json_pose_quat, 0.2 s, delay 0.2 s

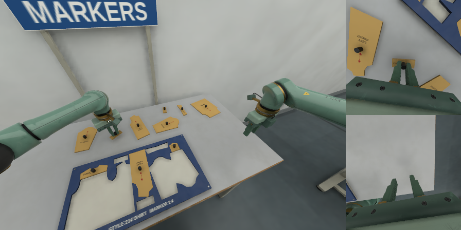R 508 -350 107, 0 0 -100, 40 -92 0, 34. L 546 307 45, 1 0 -100, -69 73 -1, 12. Base. Camera 172 1 523, 73 1 -68, 1 -100 0
{"right": {"position": [0.508, -0.350, 0.107], "rotation": [0.000, -0.979, -0.206, 0.001], "gripper": 0.034}, "left": {"position": [0.546, 0.307, 0.045], "rotation": [0.007, -0.370, 0.929, -0.001], "gripper": 0.012}, "base": [0.000, 0.000, 0.000]}

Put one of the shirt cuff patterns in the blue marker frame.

{"left": {"position": [0.484, 0.276, 0.047], "rotation": [0.000, -0.240, 0.971, -0.003], "gripper": 0.000}}
